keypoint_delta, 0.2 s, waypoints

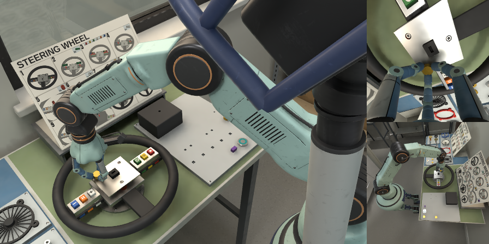R -282 738 599, -2 100 0, -24 -1 -97, 18, tips 0 -18 146, 14 8 146, -14 9 146. Base. Camera 823, -3 68 74, 100 5 0

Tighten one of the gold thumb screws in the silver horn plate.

R499499501500500484503500514t500516492i480490488m517486488 B500500500
